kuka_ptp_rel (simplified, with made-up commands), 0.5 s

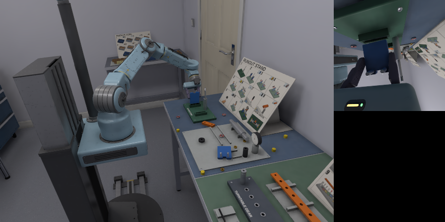R joints -62 68 -45 76 -20 86 94, 541 259 74, -1 -71 -71, 100 -1 0, 55. Torso joints 536. Base. Camera 165 -891 611, 13 88 -46, 98 -19 -8

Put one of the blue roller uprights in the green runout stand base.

PTP_REL {A1 -0.03, A2 0.48, A3 -0.09, A4 -0.25, A5 -0.01, A6 0.04, A7 0.36}
GRIP(44.0)
